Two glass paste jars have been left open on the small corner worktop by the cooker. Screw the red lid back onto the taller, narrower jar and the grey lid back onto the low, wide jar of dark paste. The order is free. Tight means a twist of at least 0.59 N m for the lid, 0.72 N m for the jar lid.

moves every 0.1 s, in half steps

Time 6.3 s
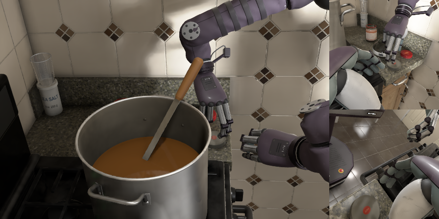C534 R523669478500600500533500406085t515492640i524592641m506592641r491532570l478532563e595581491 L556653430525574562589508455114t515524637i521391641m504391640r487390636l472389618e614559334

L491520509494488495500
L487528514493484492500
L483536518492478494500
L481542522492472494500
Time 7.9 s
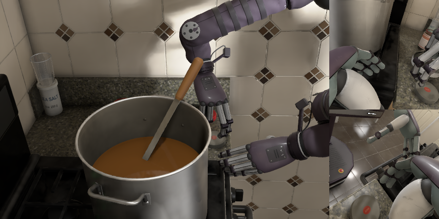C534 R523669478500600500533500406085t515492640i524592641m506592641r491532570l478532563e595581491 L540670448472567569593502536114t515524637i521391641m504391640r487390636l472389618e582573353

L502476514525468512500e460534530
L504476511524472511500e467530524
L506480507520478509500e473526520
L505482503516482508500e478520514
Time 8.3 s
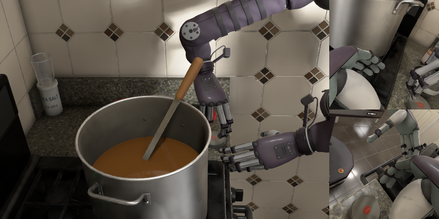C534 R523669478500600500533500406085t515492640i524592641m506592641r491532570l478532563e595581491 L539665450456555571586501552114t515524637i521391641m504391640r487390636l472389618e576578358

L504486502513488506500e484514510
L503492499e490510507
hold
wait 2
Lt500501500i500499500
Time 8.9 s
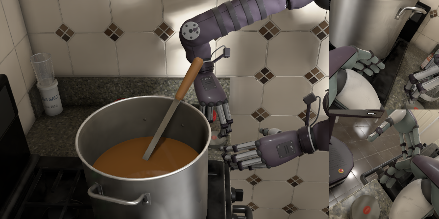C534 R523669478500600500533500406085t515492640i524592641m506592641r491532570l478532563e595581491 L539663450451550571583500556114t515524637i521391641m504391640r487390636l472389618e574580359

Lt500506497i500493496m500496498r500498499
Lt500514492i500484490m500489493r500492496l500496498
Lt500518488i500482487m500481487r500486491l499489493
Lt500517487i500483487m500481486r500484488l498485489
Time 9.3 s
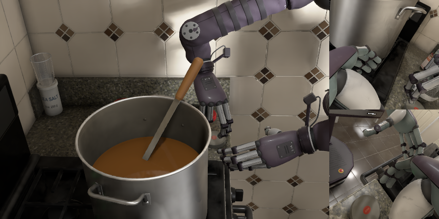C534 R523669478500600500533500406085t515492640i524592641m506592641r491532570l478532563e595581491 L539663450451550571583500556114t515541628i521374630m504376631r487380630l471383614e574580359

Lr500484487l498482486
Lt500505495m500494495l498489490
Lt500502497r500494495
Lm500499499l499496496
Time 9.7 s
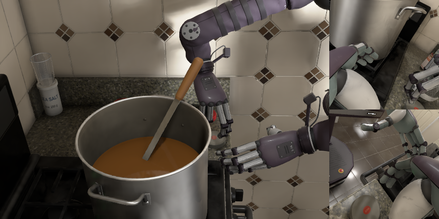C534 R523669478500600500533500406085t515492640i524592641m506592641r491532570l478532563e595581491 L539663450451550571583500556114t515548620i521367624m504367624r487366619l470372606e574580359

R501506498 Lt500493506i500511509m500511509r500511509l501507505
R502522501 Lt500488510i500512510m500512510r500512510
R501538503 Lt500489510i500512510m500512510r500511509
R500546504 Lt500493506i500506504m500505504l501503502
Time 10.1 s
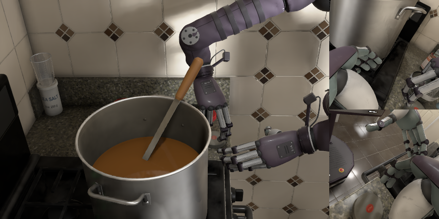C534 R523673479500600500533500406085t515492640i524592641m506592641r491532570l478532563e594582492 L539663450451550571583500556114t515537630i521379634m504379634r487378629l471382614e574580359

R501546503 Li500505503m500505503r500505503
R502542501 Lt500496502r500504503
R503530499 Lt500500499i500505502m500504502
R503516499 Lt500491504i500510503m500506502
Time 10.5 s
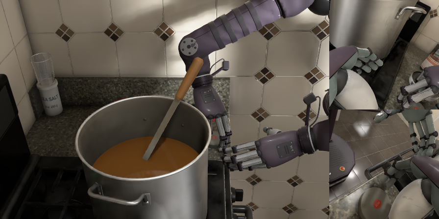C534 R523680479500600500533500406085t515492640i524592641m506592641r491532570l478532563e592585493 L539663450451550571583500556114t515534632i521385637m504384637r487382632l472385616e574580359

Lt500500501i500500501m500500501
Lt500495503i500502501m500501500
Lt500486505i500506501m500503500
Lt500501499i500497499m500499499
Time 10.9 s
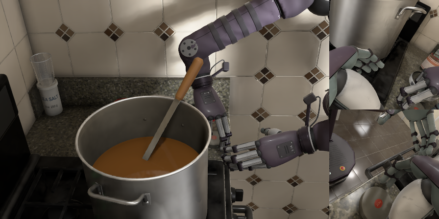C534 R523681479500600500533500406085t515492640i524592641m506592641r491532570l478532563e592585493 L539663450451550571583500556114t515523637i521391639m504387637r487382632l472385616e574580359

hold
hold
Li500498499
R502498496 Lm500499500
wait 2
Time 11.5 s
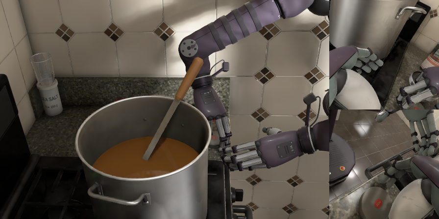C534 R523681479500600500533500406085t515492640i524592641m506592641r491532570l478532563e592585493 L539663450451550571583500556114t515532633i521384637m504383637r487382632l472385616e574580359

R501500498
R501504498
R501508498
R503512499
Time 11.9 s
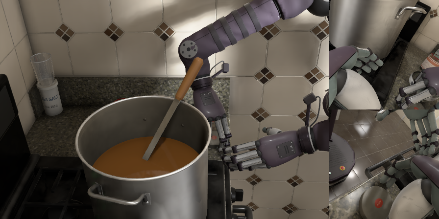C534 R523682479500600500533500406085t515492640i524592641m506592641r491532570l478532563e591586493 L539663450451550571583500556114t515532633i521383637m504383637r487382632l472385616e574580359

R503512499
R503512499
R501498498
hold
Ri499501500
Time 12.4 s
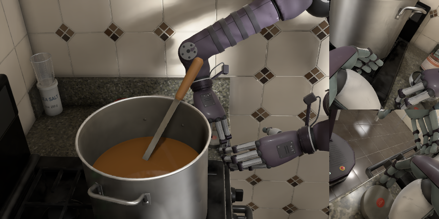C534 R523683479500600500533500406085t515492640i524592641m506592640r491532570l478532563e591586493 L539663450451550571583500556114t515532633i521383637m504383637r487382632l472385616e574580359

Rm500501500
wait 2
Rt500501500i500499500m501499500
Rt500504500i500495500m500495500
hold
Rt500504500i500495500m500495500
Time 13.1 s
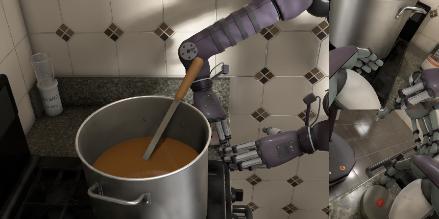C534 R523683479500600500533500406079t515495640i523589641m506589640r491532570l478532563e591586493 L539663450451550571583500556114t515532633i521383637m504383637r487382632l472385616e574580359

Rt500505500i500495500m500495500
Ri500495500m500495500
Rt500504500i500495500m500495500
Rt500504500i500495500m500495500
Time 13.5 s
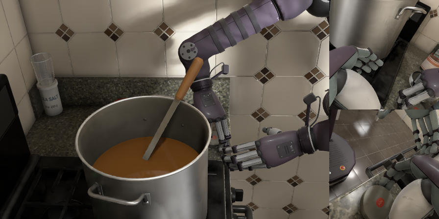C534 R523683479500600500533500406069t515500640i523584641m506583640r491532570l478532563e591586493 L539663450451550571583500556114t515532633i521383637m504383637r487382632l472385616e574580359

Ri500495500m500495500
Rt500503500i500495500m500495500
Rt500498500i500495500m500501500
Ri500495500m500501500
Rt500505500i500499500m500498500r500500499l500500499
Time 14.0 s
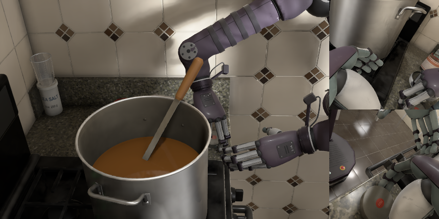C534 R523683479500600500533500406064t515500640i523579641m506580641r491532570l478532563e591586493 L539663450451550571583500556114t515532633i521383637m504383637r487382632l472385616e574580359

Rt501512500i500498499m500494499r500501497l500500497
Rt501518499i500495499m500492498r500500496
R503480499t501515500r500500496l500500497 L486500511
R503452499t500515499i499491499m500491498r500501496l500500497 L462502533
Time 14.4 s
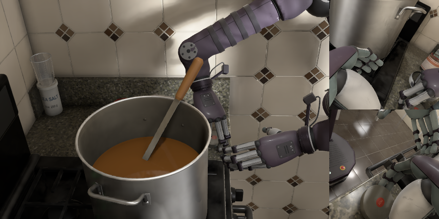C534 R523682479500600500533500406060t515504640i524579640m506579640r491532566l478532560e591586493 L538663451451550571583500556114t515532633i521383637m504383637r487382632l472385616e574580359

R501420498r500501496 L436506556
R502400496r500501497l500501497 L417508574
R489392499500502500500r500501497l500501497 L407512580
R472394503500504500500 L400514581
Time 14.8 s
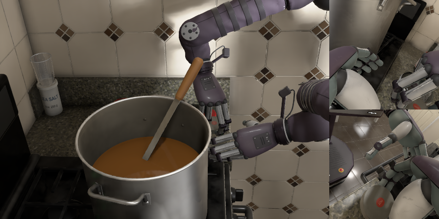C534 R522667479500600500533501406060t515504640i524579641m506579640r491534562l478533556e595581492 L526665462451550571583500556114t515532633i521383637m504383637r487382632l472385616e569587366

R446414508500506500500r500501497l500501497 L399526570e463564547
R422444510500510500500 L399538556502498501500e463568542
R414470513500512500500r500501497 L409544548e467568542
R417484512500510500500r500502498l499501499 L426538549e474562545
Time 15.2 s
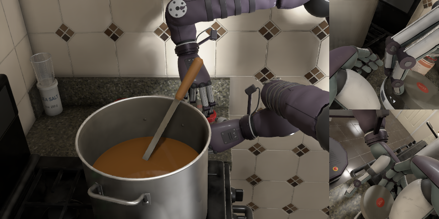C534 R513656481499600500529500404060t515504640i524579641m506579640r491534559l478534553e588586489 L510670473451550571582500557114t515532633i521383637m504383637r487382632l472385616e563597374

R430490509500508500500 L448528551
R443492504 L464518545
R462494500 L477510531
L489504515
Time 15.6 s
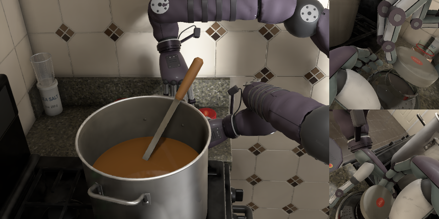C534 R500654483500600500525500403060t515504640i524579641m506579640r491536557l477535552e578597486 L501675482451550571582500557114t515532633i521383637m504383637r487382632l472385616e561605380

hold
R501498498
hold
hold
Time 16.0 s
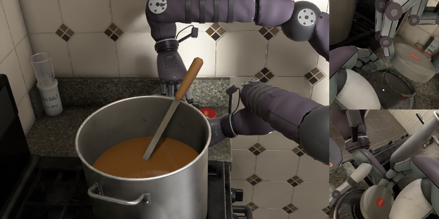C534 R499654483500600500525500403060t515504640i524579641m506579640r491536557l477535552e577598485 L500676483451550571582500557114t515532633i521383637m504383637r487382632l472385616e561605381

hold
hold
hold
L502496496
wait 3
L501498503t500495503i500505503m500505503r500505503l501508504
L501498507
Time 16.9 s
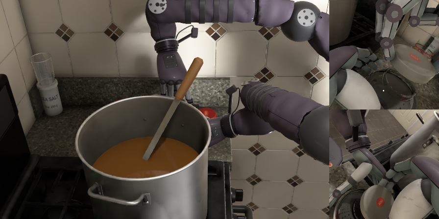C534 R499654483500600500525500403060t515504640i524579641m506579640r491536557l477535552e577598485 L499675483450550571582500557114t515531634i521384637m504384637r487383633l472387617e561605381

Lt500493504i500506503m500505503r500505503
Lt500493503i500506502m500505502r500506502l500504500
Lt500494502i500505501m500505501r500506501
Li500504500m500505500r500505500
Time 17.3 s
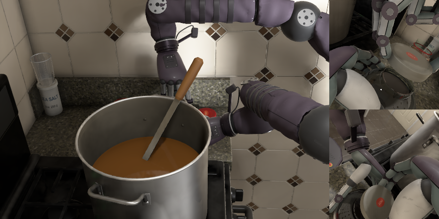C534 R499654483500600500525500403060t515504640i524579641m506579640r491536557l477535552e577598485 L499676484451550571582500557114t515523638i521392641m504391640r488391636l473399622e561605382

Lt500502499i500505500m500505500r500505500l500503499
Li500505500m500505500r500505500l500504500
Li500506500m500505500r500506500l500504500
Lt500502499i500505500m500505500r500505500l500504500
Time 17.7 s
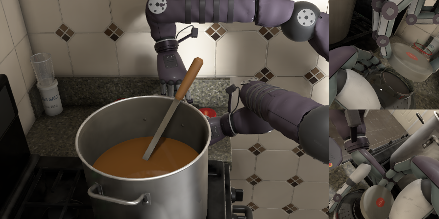C534 R499654483500600500525500403060t515504640i524579641m506579640r491536557l477535552e577598485 L499676484450550571582500557111t515524637i521398641m504397640r488398636l473402621e561606382

Li500505500m500505500r500505500l500504500
Lt500499500i500501500m500501500r500505500l500498500
Lt500488504i500507501m500503500
Lt500473507i499514501m500507500
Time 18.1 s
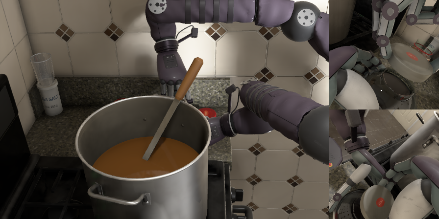C534 R499654483500600500525500403060t515504640i524579641m506579640r491536557l477535552e577598485 L499676484450550571582500557107t515523638i521401641m504400640r488404636l473402621e561606382

Lt501459507i499523500m500512500
hold
Lt501457506i499529498m500519499r500507500l500506500
hold
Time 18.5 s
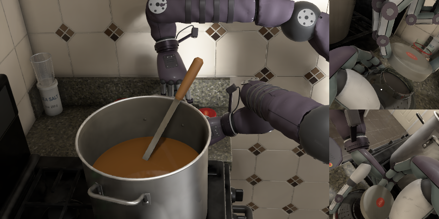C534 R499654483500600500525500403060t515504640i524579641m506579640r491536557l477535552e577598485 L500675484451550571582500557103t515518639i521402641m504400640r487404636l473403621e561605382

hold
Lt500457505
R504500497
R505504498
R504508500
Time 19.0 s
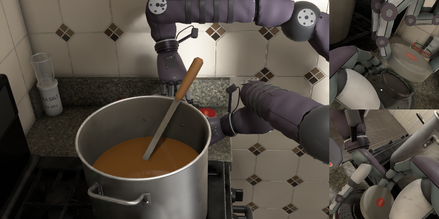C534 R499655483500600500525500403060t515504640i524579641m506579640r491536557l477535552e577598485 L500675484451550571582500557102t516519639i521402641m503400641r487405636l473408621e561605382

R504510502
R504510502
R506512501
R506512501
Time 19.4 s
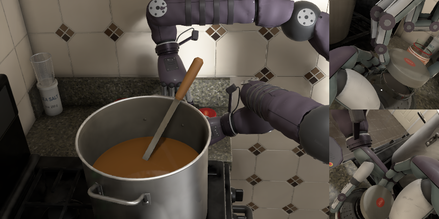C534 R499657484500600500525500403060t515504640i524579641m506579640r491536557l477535552e577598486 L500675484451550571582500557102t516519639i521402641m503400641r487405636l473408621e561605382

R505512503
R504512502 Lt499458505m501518498r501506500
R504512500
R503512499
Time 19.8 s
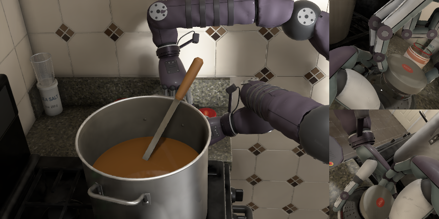C534 R499659484500600500525500403060t515504640i524579641m506579640r491536557l477535552e577598487 L500675484450550571582500557102t516519639i521403641m503401640r487406636l473408621e561605382

R503512499
R501512498
R502512496
R504512497
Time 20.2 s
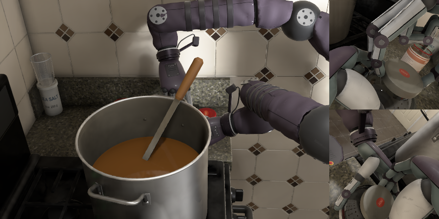C534 R499662484500600500525500403060t515504640i524579641m506579640r491536557l477535552e577599487 L500675484451550571582500557102t516519639i522403641m504401640r488406636l473408621e561605382

R504512497
R504512497t501514499l500501499 Lt498458506m501517499
R502510496
R502508496
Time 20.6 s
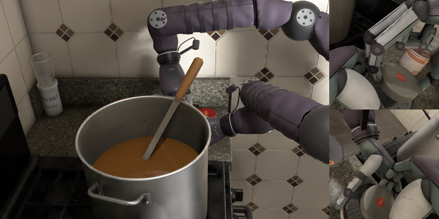C534 R500664484500600500525500403060t515504640i524579641m506579640r491536557l477535552e577599487 L500675484451550571582500557103t515520639i522403641m504401640r488406636l473408621e561605382

hold
hold
R501506498500506500500t501519499i499489498m500489498r500500501l500500501
R501506498500518500500t502532496i498483497m500483496
R501506498500552500500t503541492i498479495m499479494
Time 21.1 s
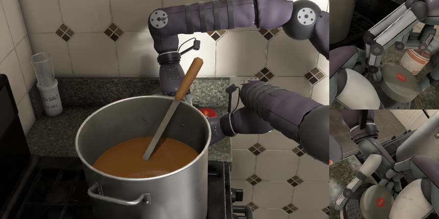C534 R500664484499600500523500403060t515504640i524578640m507578640r491536558l477536552e578598488 L500675484451550571582500557103t515520639i522403641m504401640r488406636l473408621e561606382

R501506498500586500500i497479495 Lt498459506i498528498
R503506499500612500500t503542492i497478495m499478494
R504506497500624500500r500500499
R504506497499626502500t502542491
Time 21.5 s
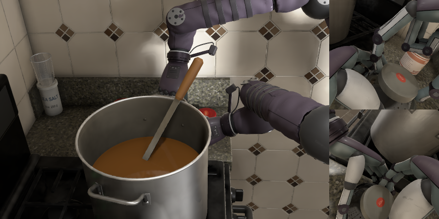C534 R499664484500600501465501406058t516504640i523578640m506577640r491536558l477536552e590584490 L500675484451550571582500557103t515520639i521403641m504401641r488406636l473408621e561606382

R503506499499626502500
R503506499499622502500
R503506499499616502500
R504506497499604502500
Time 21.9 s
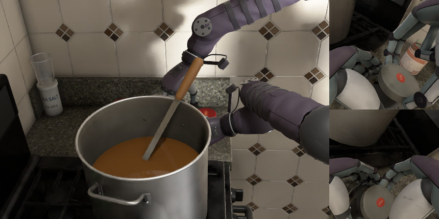C534 R499664484501600501412501453058t516504640i523578640m506577640r491536557l477536552e602571482 L500675484451550571582500557103t515520639i521403641m504401641r488406636l473408621e561606382

R504506497499594502500
R504508497499588502500e500472385
R504508497502586501500e489484367
R504508497502592501500
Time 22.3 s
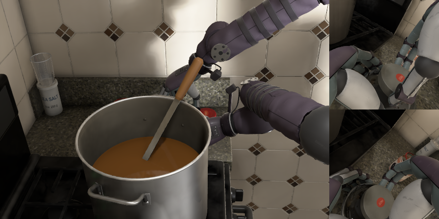C534 R499665484500600499400500506058t516505640i523578640m506578640r491536557l477536552e603565465 L500675484451550571582500557103t515520639i521403641m504401641r488406636l473408621e561606382

R504508497503600499500
R504504497502594501500
R504504497504564502500
hold
